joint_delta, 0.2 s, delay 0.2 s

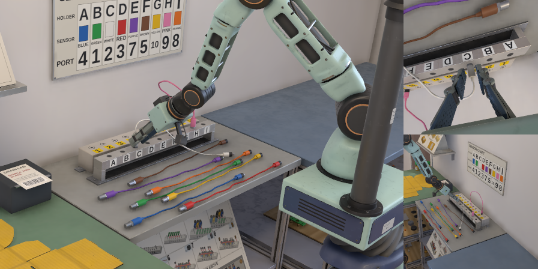R joints -35 40 -23 122 3 -22 18, 616 104 96, 70 0 -71, -1 100 -1, 26. Torso joints 353. Base. Camera -614 1305 855, 59 -70 -39, -74 -67 9

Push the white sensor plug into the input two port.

R491486494514504502496500 B500500500
